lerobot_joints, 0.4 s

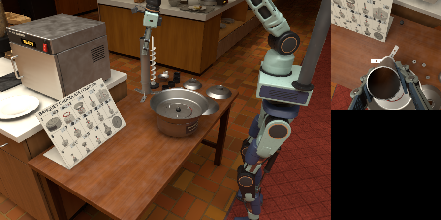R joints -27 37 -23 71 19 63 -21, 654 148 456, 19 8 -98, 39 -92 0, 43. Torso joints 451. Base. Camera 151 1313 923, 27 -80 -54, -95 -33 1
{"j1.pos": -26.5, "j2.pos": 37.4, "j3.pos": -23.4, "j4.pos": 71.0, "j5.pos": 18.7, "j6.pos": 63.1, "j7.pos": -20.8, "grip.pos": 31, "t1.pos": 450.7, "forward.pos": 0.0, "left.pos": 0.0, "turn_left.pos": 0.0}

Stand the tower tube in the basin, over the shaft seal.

{"j1.pos": -28.2, "j2.pos": 31.4, "j3.pos": -23.6, "j4.pos": 80.5, "j5.pos": 17.2, "j6.pos": 59.4, "j7.pos": -22.0, "grip.pos": 22, "t1.pos": 450.9, "forward.pos": -0.3, "left.pos": -0.2, "turn_left.pos": 0.0}
